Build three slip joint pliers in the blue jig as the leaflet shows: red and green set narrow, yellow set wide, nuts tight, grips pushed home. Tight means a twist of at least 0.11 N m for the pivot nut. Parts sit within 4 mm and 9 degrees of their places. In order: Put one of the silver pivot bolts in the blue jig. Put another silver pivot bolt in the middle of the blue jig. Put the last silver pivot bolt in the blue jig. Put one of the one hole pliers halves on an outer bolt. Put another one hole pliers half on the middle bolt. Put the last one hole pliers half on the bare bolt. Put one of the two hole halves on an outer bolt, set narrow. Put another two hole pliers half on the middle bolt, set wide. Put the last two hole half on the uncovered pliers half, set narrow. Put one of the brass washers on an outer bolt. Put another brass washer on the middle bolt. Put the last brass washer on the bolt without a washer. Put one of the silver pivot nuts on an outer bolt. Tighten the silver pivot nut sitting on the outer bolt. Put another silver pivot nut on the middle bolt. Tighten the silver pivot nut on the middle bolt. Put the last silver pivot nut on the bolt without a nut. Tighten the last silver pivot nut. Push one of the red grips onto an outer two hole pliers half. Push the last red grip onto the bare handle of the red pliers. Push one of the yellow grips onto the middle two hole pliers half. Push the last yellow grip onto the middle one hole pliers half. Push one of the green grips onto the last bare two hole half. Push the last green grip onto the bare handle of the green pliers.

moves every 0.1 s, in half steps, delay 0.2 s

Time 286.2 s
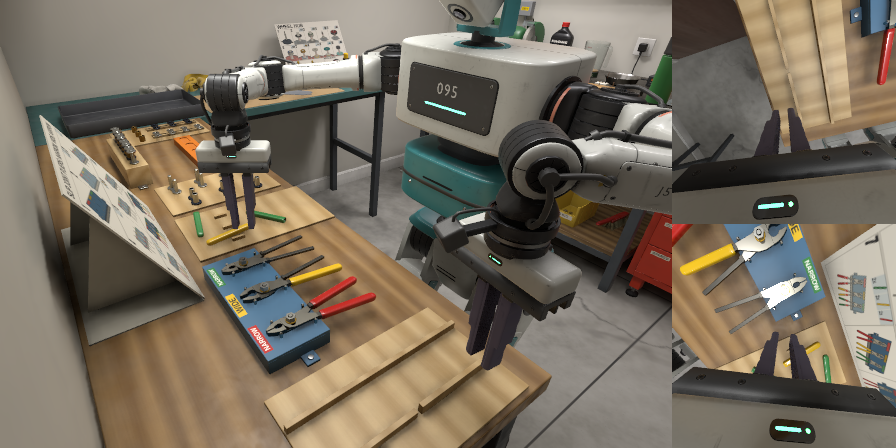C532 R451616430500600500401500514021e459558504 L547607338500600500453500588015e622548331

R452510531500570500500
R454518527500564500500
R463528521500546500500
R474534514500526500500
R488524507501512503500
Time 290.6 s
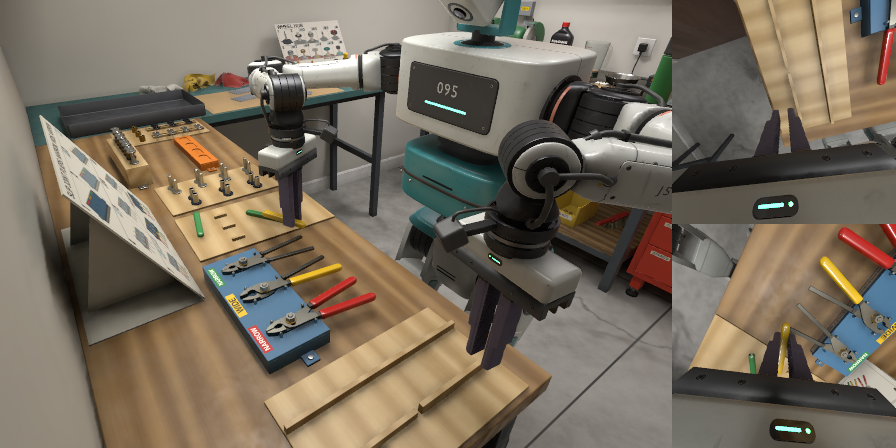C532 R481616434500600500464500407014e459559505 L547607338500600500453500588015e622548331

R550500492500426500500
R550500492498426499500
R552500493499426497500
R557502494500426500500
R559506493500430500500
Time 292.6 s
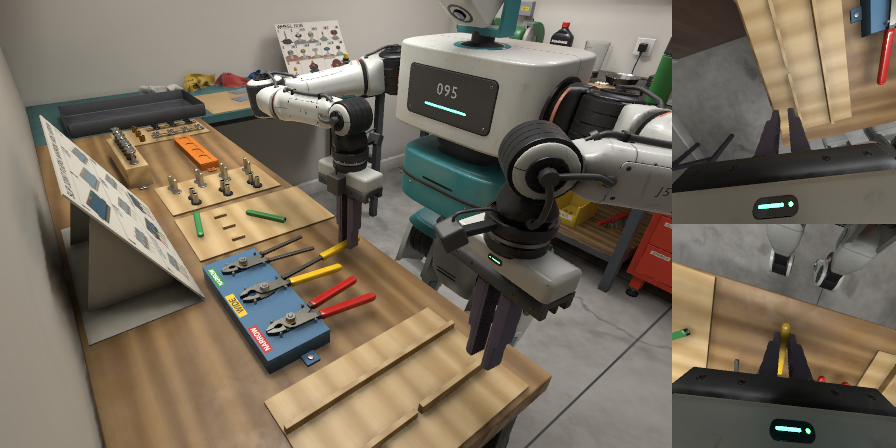C532 R507625427500600500568500427014e462564486 L547607338500600500453500588015e622549331

R500500500
R498500496
R482500484
R467500469
R456500457e501490491
R449500453499500502500e504486483
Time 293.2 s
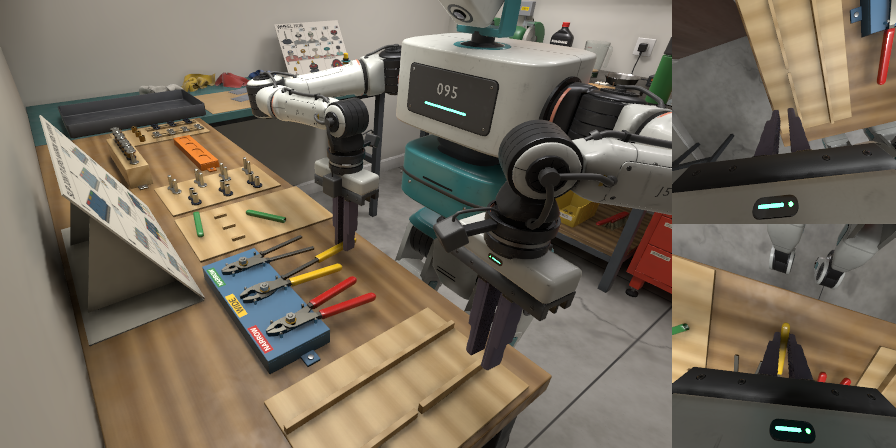C532 R504625423501600501568500427014e462564485 L547607338500600500453500588015e622549331

R453500458
R462500466
R473500475
R482500484
R487500487
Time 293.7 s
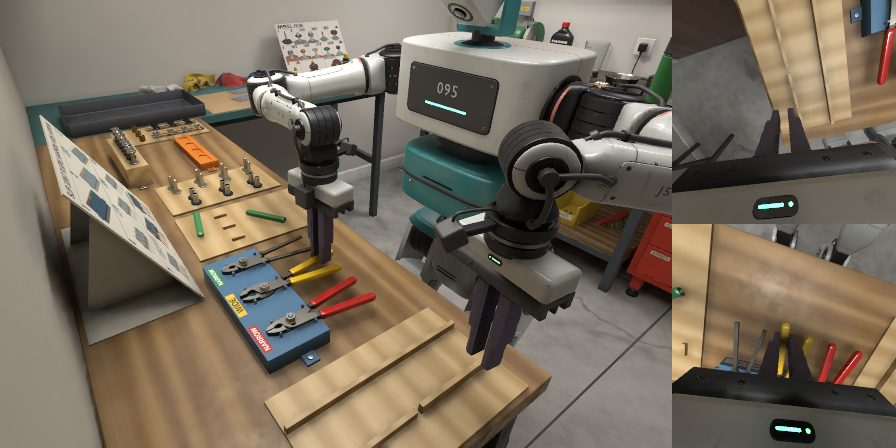C532 R493625413500600500568500427014e463562482 L547607338500600500453500588015e622548331

R489500488
hold
hold
R495500497
R498500499
hold
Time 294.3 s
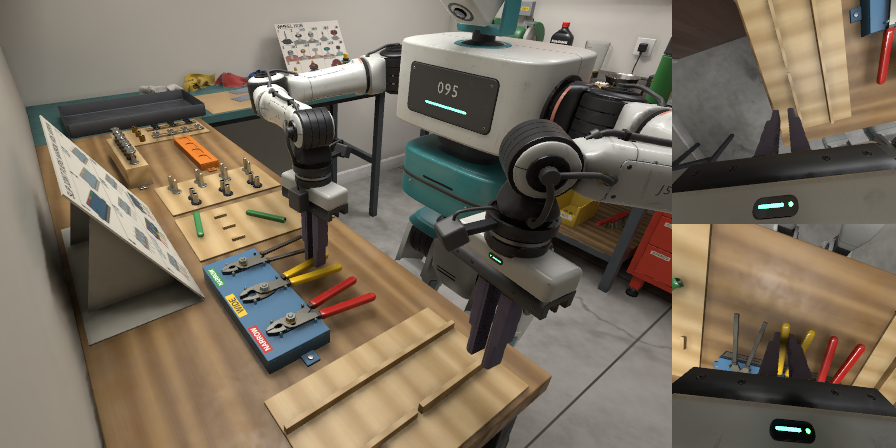C532 R491625411500600501569500427014e464562481 L548607338500600500453500588015e622548331

R498500499
hold
hold
R498500499500500500515
R498500499500500500507
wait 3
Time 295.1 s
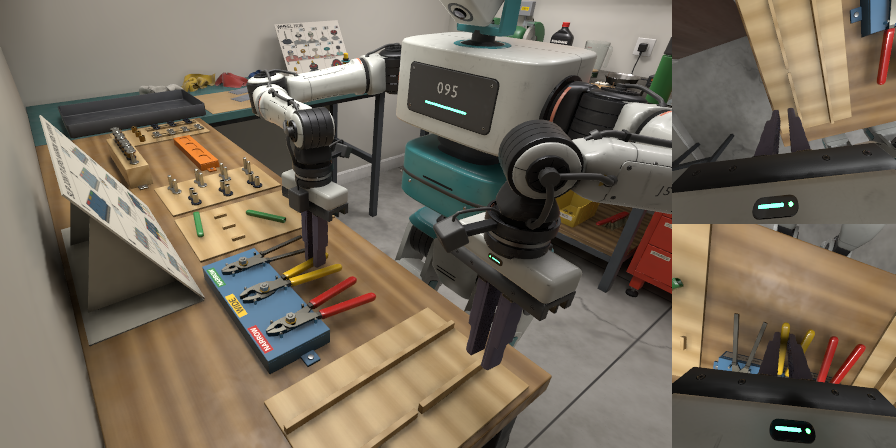C532 R491625411500600500568500427021e464562481 L547607338500600500453500588015e622548331

hold
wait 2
R496472502
R488448507500506500500
R459454523500526500500
R430476538500548500500
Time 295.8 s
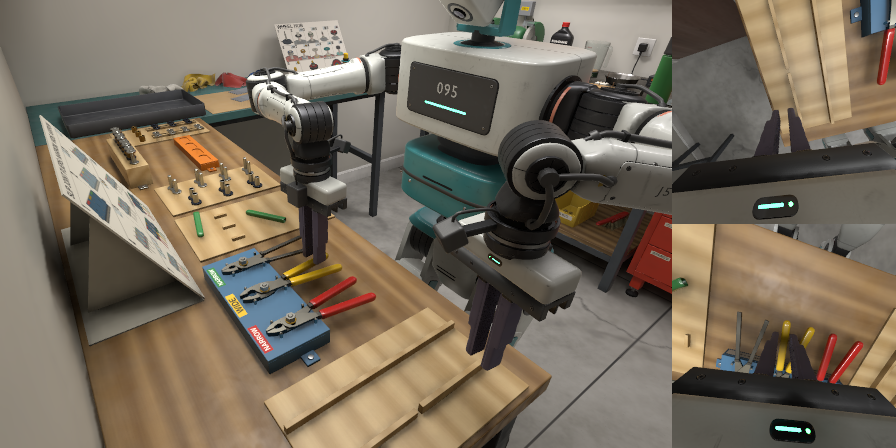C532 R489618412500600500565500424021e463559481 L548607338500600500453500588015e622548331

R417490546500564500500
R416496545500572500500
R416498545500574500500e492492557
R416500545500574500500
R416500545500572500500
